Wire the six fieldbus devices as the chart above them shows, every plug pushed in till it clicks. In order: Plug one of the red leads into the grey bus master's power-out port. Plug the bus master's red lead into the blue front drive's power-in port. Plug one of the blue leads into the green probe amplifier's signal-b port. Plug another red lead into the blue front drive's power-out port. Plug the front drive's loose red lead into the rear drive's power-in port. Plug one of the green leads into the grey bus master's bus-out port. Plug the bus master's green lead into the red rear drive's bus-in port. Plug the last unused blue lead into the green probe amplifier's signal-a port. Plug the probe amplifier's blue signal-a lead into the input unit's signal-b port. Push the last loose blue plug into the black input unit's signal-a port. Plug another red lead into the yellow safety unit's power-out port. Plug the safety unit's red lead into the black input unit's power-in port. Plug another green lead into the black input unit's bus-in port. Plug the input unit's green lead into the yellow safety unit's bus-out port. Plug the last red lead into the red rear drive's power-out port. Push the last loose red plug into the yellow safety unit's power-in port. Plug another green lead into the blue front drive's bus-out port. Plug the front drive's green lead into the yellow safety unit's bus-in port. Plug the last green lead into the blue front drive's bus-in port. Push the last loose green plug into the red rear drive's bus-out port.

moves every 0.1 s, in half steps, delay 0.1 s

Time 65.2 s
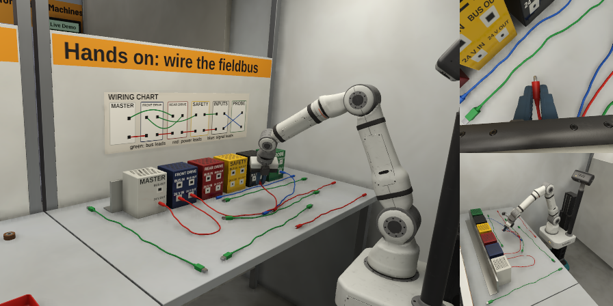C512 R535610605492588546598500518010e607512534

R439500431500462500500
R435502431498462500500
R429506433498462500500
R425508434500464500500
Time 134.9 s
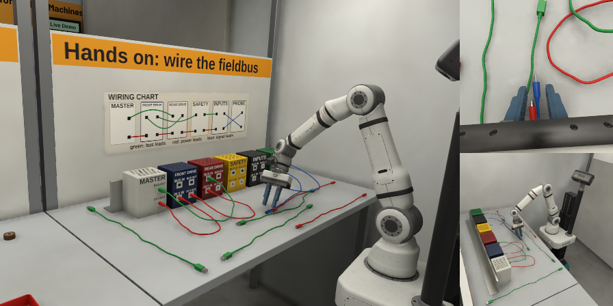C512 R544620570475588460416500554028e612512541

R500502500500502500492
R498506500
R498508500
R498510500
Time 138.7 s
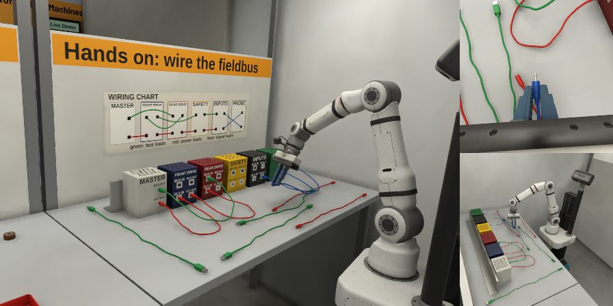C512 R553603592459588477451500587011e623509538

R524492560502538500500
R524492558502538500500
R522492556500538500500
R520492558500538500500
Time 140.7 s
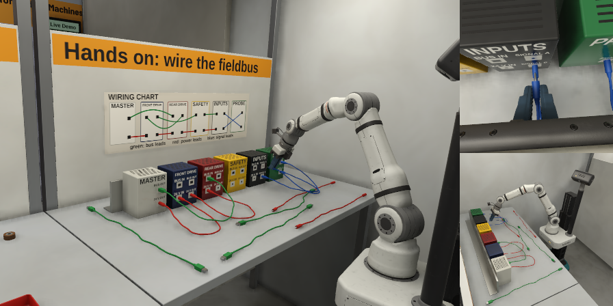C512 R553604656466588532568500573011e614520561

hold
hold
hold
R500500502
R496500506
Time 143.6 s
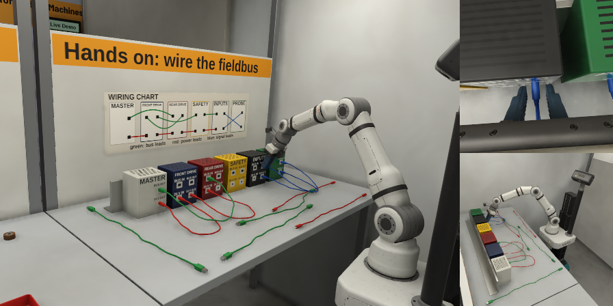C512 R548604661466588532568500573028e611524565

R502498498
R509482491
R516466479500498500500
R521460459500488500500
R521466439498478500500
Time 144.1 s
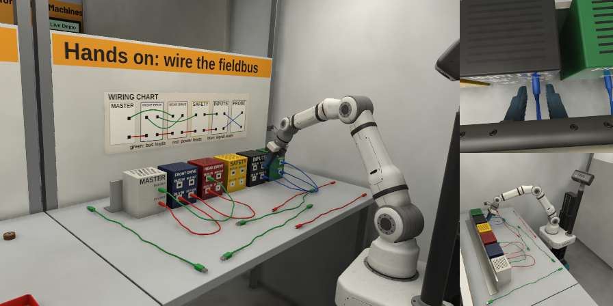C512 R550600658465588532567500574028e614520560

R515478429498470500500
R507492428500466500500
R503504432500464500500
R501506434500462500500
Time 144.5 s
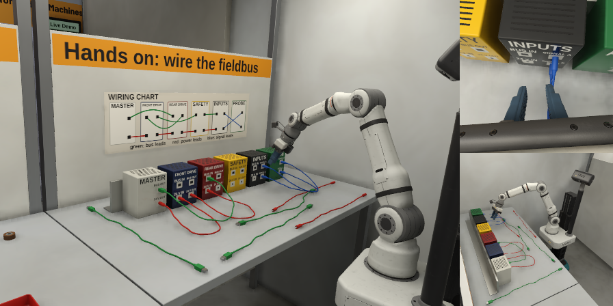C512 R553596643459588523548500588028e619514551

R499508438500462500500
R498510442498462498500
R498510444498462498500
R500510446500462500500
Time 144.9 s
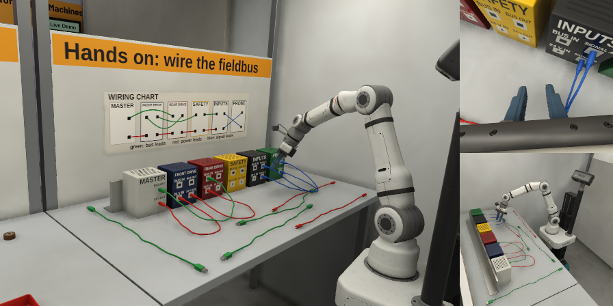C512 R553598629454588510521500598028e621512547

R500508446500464500500
R500510446498464500500
R498510446498462500500
R498510448500462500500
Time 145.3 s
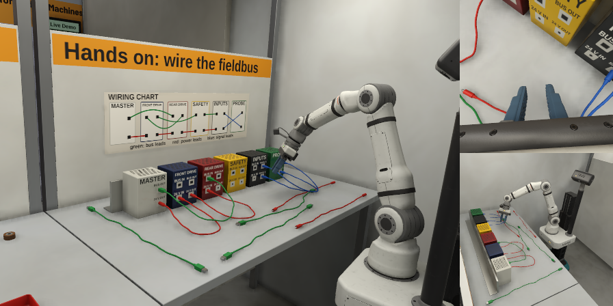C512 R553600617453588497493500600028e622511545

R498510448500464500500
R500510448498464500500
R500508448498462500500
R498508446500462500500
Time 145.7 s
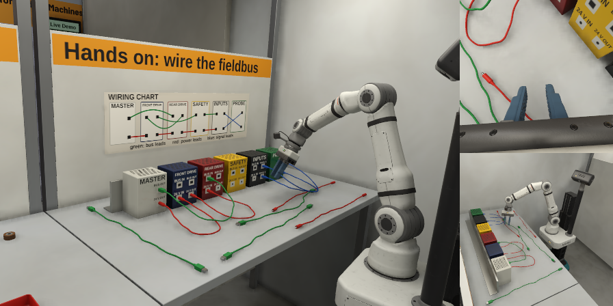C512 R552602606456588484465500594028e621511543

R498512444500462500500
R498514444500464500500
R498518444500464498500
R498522442500462498500
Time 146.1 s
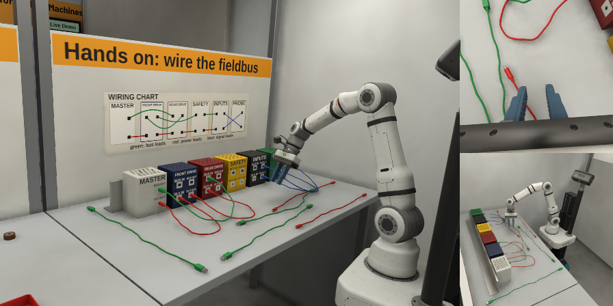C512 R552605594462588472440499580028e620510541

R500530440500462500500
R500538442498464500500
R500546452498468500500
R499550466500474500500
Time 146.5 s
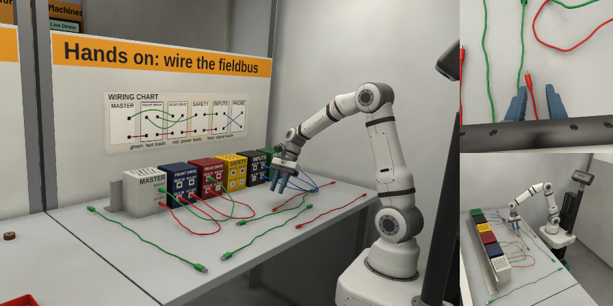C512 R552612581472588463420500561028e617511542

R499544480500484500500
R501536492
R500520498500498500500
hold
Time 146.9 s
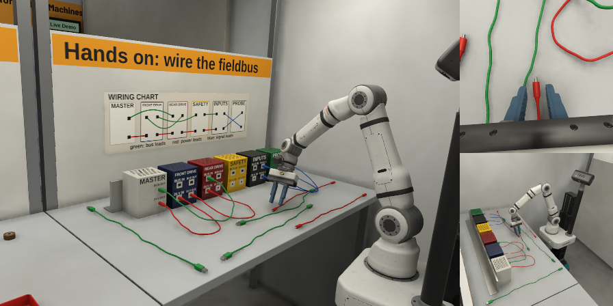C512 R552621577476588460415500552028e613513544

hold
hold
R500500500
R498504500
R496506500
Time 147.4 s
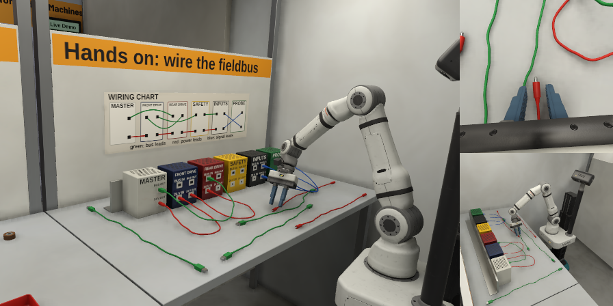C512 R552622577476588460414500552028e613513544

R496506500
R498506500
R498508500
R498510500
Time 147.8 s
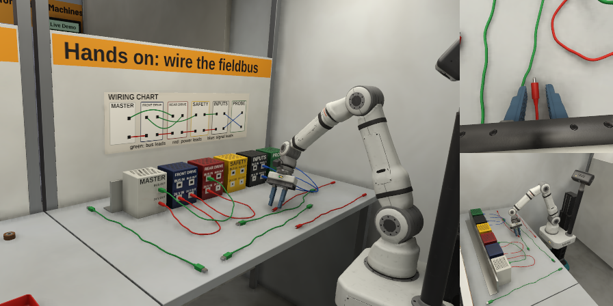C512 R551624577476588460415500552028e612514545

R500510500
R500508500
R500506500
R500506500
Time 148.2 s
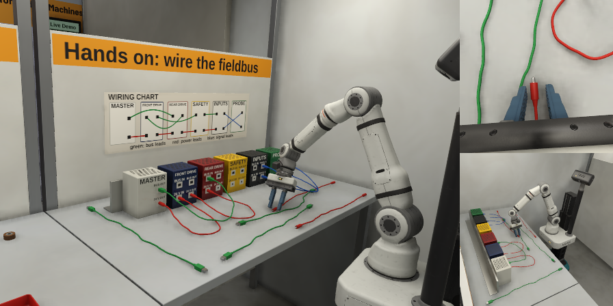C512 R551625577476588460415500552028e611514546

R502506500
R500506500
R500500500
hold
hold
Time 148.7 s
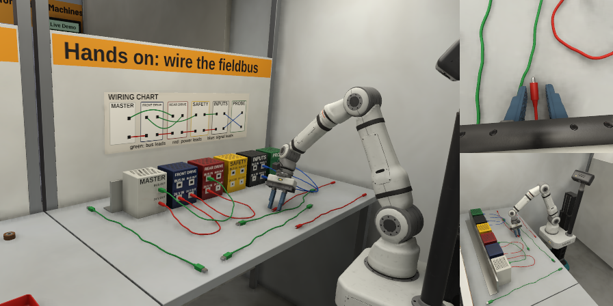C512 R551626577476588460415500552028e611514546

hold
hold
hold
R500500500500500500472
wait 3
R500500500
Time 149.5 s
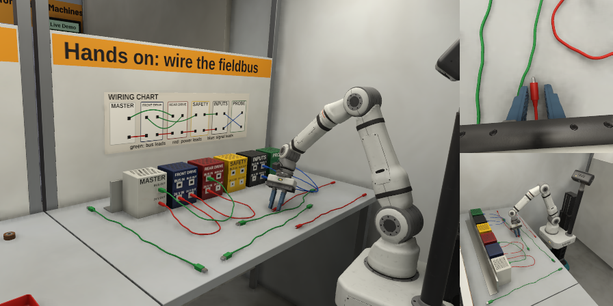C512 R551626577476588460415500552015e611514546

hold
hold
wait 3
R500478500
R500456502500502500500
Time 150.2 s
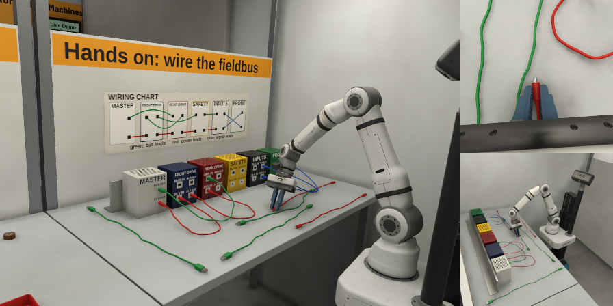C512 R551625577476588460415500552011e612514545

R499442508500514500500
R497440516500526500500
R496446524500532500500
R496458532500536500500
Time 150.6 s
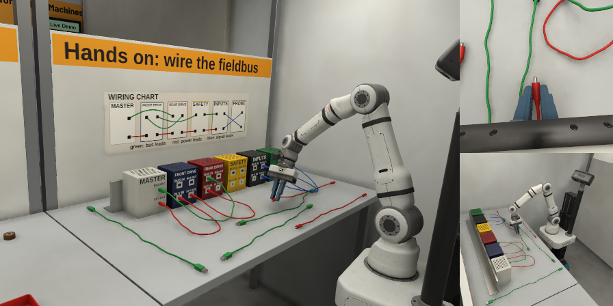C512 R550613579471589464422500563011e618510540

R493474538500538500500
R493486540500538502500
R493492542500538502500
R495498542500536500500
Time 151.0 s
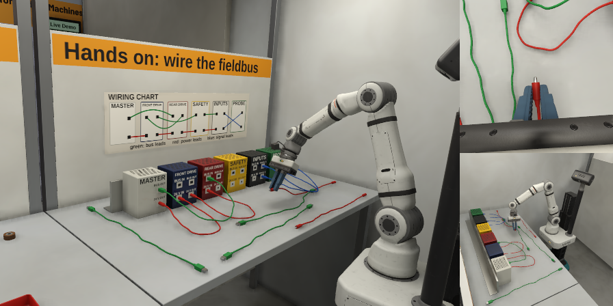C512 R549608588461588473443500582011e620510539

R493502540500536500500
R491504539500538500500
R491504539500538500500
R491504537502538500500
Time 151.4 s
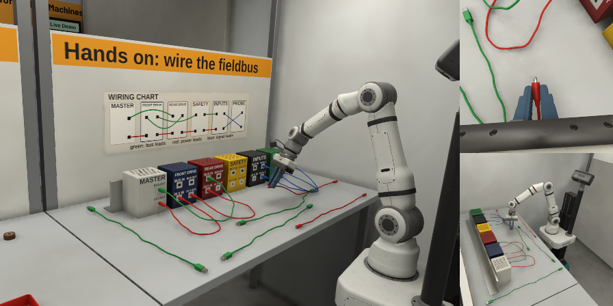C512 R547608597455588485468500595011e620510540

R491504537502538500500
R491504535500538500500
R489506535500536500500
R487508535500536500500
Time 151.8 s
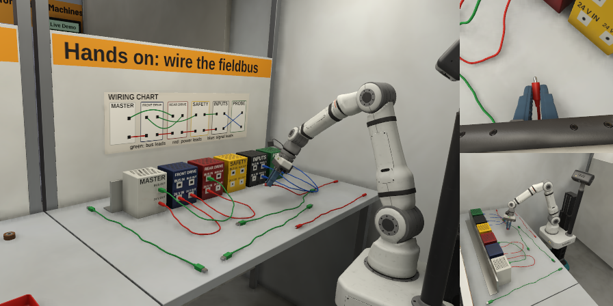C512 R545610605453588498497500600011e619510541

R485508537500538500500
R485508537502538500500
R483508535502536500500
R481510535500536500500
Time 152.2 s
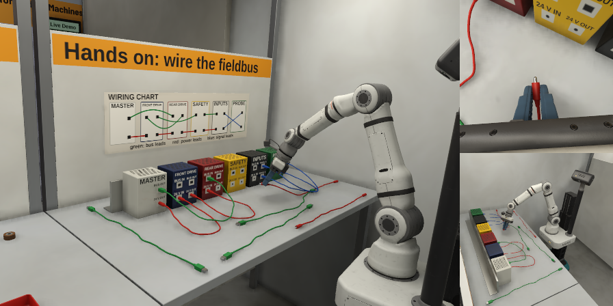C512 R542612613455588512525500597011e616512543

R477512534500538500500
R473514534500538500500
R467516534500538500500
R463518535500536502500
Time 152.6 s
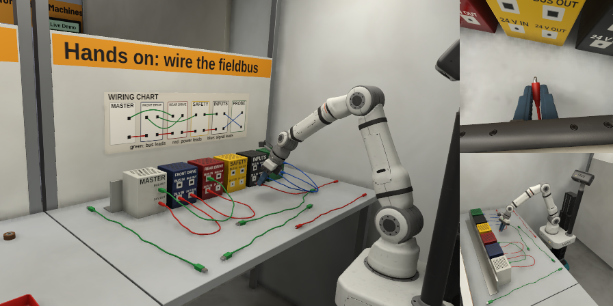C512 R536614620460589524551500586011e610515547

R461514535502530502500
R463508533502524500500
R470504528500514500500
R478502522
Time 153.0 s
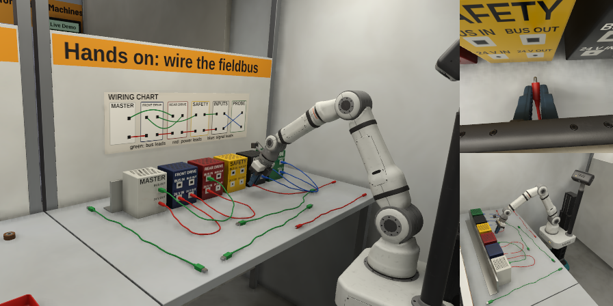C512 R528617628466588532568500574011e603519551

R489500513
hold
hold
hold
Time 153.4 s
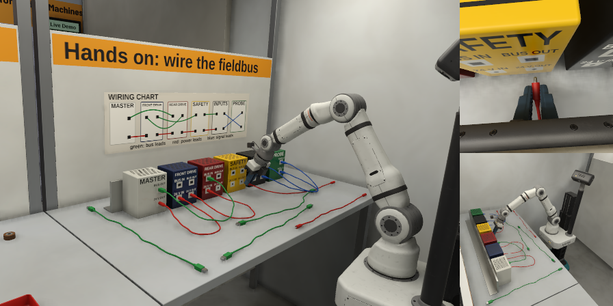C512 R526618630466588532568500573011e602521552

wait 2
R494498504
R489498507
R487500511
R485500513
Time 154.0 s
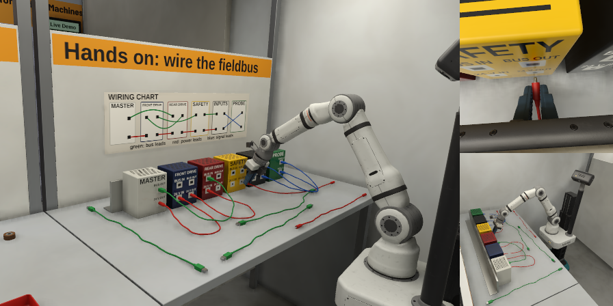C512 R524617632466588532568500573011e601522554

R485500513
R485498513
R485500513
R487500511
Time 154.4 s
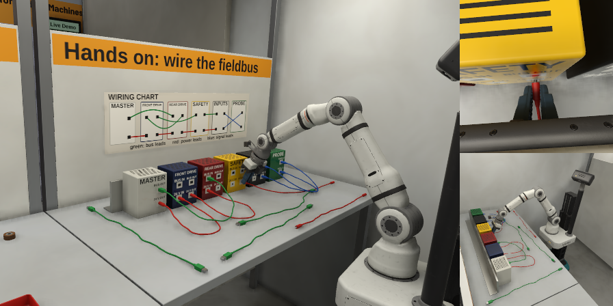C512 R522617633467589531568500573011e599524555

R487500509
R491500507
R489500509
R487500511
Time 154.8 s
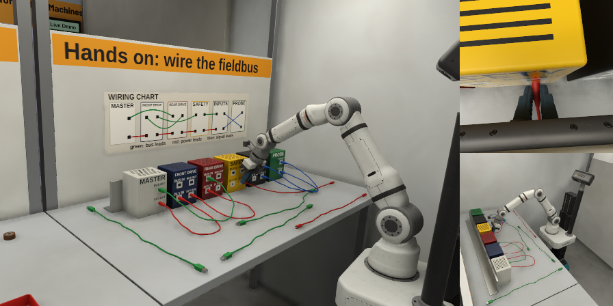C512 R522617634467589531568500573011e599524556

R485500513
hold
hold
R498502502502500502500
